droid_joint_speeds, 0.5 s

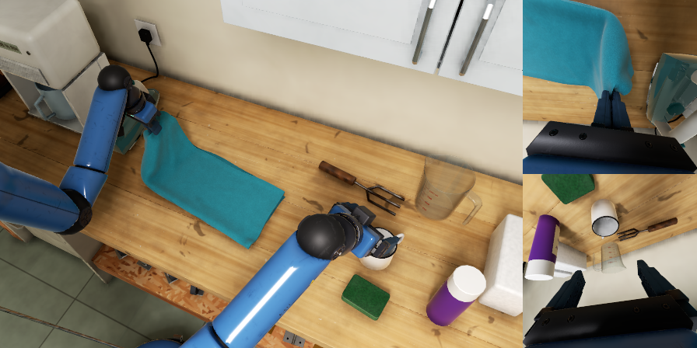R joints -22 36 76 0 -67 0, 734 53 240, 65 27 -71, -38 93 0, 94. L joints 55 13 103 4 -103 -16, 359 592 134, 19 15 -97, -62 79 0, 7. Torso joints 807. Camera 434 -278 1001, 14 57 -81, 94 -32 -6

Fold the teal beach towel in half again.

[0.00, 0.00, 0.00, 0.00, 0.00, 0.00, 0.00, -0.58, -0.06, 0.44, -0.35, -0.19, 0.40, 0.93, 0.000]
